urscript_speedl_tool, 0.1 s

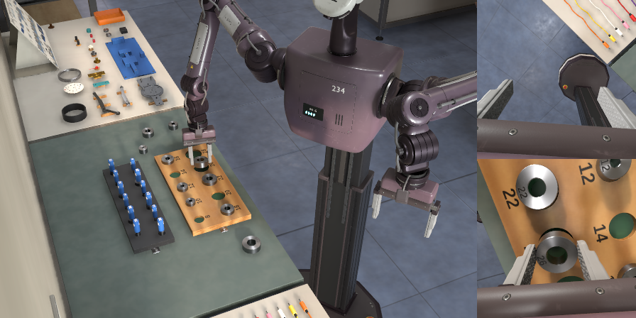R -148 1315 1666, 3 99 -17, -98 0 -19, 52. L 353 950 974, 0 100 0, -86 0 51, 110. Base. Camera 1350, -1 62 79, 100 1 0

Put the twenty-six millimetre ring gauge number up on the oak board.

speedl(in_tool([-0.004, -0.001, 0.026, 0.00, 0.00, 0.00]), a=5) # right
rq_move(158) # right
speedl(in_tool([0.000, 0.000, 0.000, 0.00, 0.00, 0.00]), a=5) # left
rq_move(0) # left
set_base([0.000, 0.000, 0.00])
